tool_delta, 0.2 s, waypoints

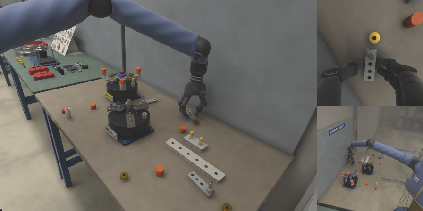R 198 514 878, -1 100 0, -96 -1 -27, 39, tips 0 -31 177, 15 30 178, -15 30 178. Base. Camera 540, 2 48 88, 100 -5 0

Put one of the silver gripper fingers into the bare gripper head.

R500500505500500500491t500505500i500495500m500495500 B500500500
